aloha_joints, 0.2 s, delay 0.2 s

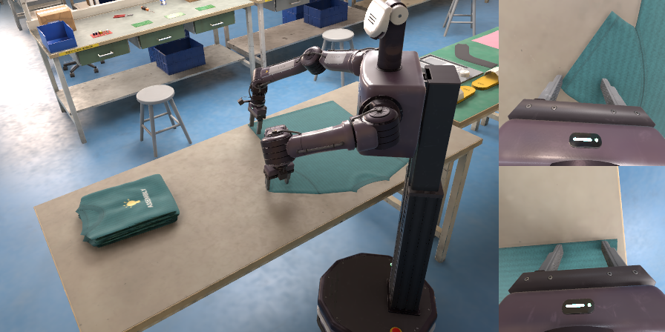R joints 79 37 -123 30 -50 33 -117, 615 -475 16, 14 11 -98, 58 -82 0, 75. L joints 80 13 -111 93 -52 -16 -69, 437 -48 17, 15 -21 -97, -82 -57 0, 75. Torso joints 761. Base. Camera 162 1372 1147, 21 -79 -58, -98 -21 -8
[1.405, 0.234, -1.944, 1.617, -0.912, -0.282, -1.212, 0.68, 1.387, 0.644, -2.143, 0.523, -0.868, 0.576, -2.035, 0.68, 0.761, 0.000, 0.000, 0.000]

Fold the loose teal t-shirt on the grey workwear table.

[1.397, 0.224, -1.946, 1.619, -0.912, -0.294, -1.203, 0.59, 1.391, 0.673, -2.114, 0.583, -0.870, 0.530, -2.029, 0.59, 0.760, 0.000, 0.000, 0.000]
